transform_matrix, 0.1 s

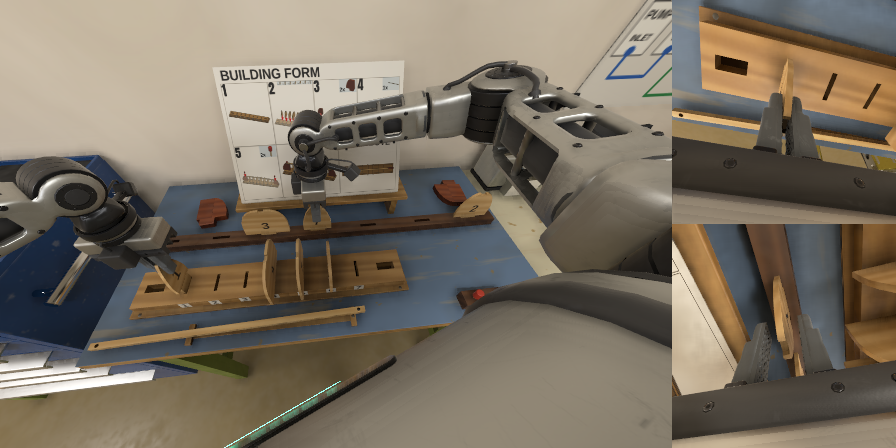R 466 -145 85, 0 0 -100, -95 33 0, 28. L 438 183 107, -1 0 -100, -33 -95 0, 6. Base. Head -25 52. Camera 108 -32 504, 56 -26 -78, -43 -91 0
right matrix: -0.327 -0.945 0.002 0.466 -0.945 0.327 0.001 -0.145 -0.001 -0.002 -1.000 0.085; gripper: 0.028
left matrix: 0.945 -0.326 -0.006 0.438 -0.326 -0.945 0.001 0.183 -0.006 0.001 -1.000 0.107; gripper: 0.006
base: 0.000 0.000 0.000
head: -0.439 0.899

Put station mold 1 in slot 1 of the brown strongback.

left matrix: 0.945 -0.326 -0.006 0.438 -0.326 -0.946 0.001 0.183 -0.006 0.001 -1.000 0.102; gripper: 0.000
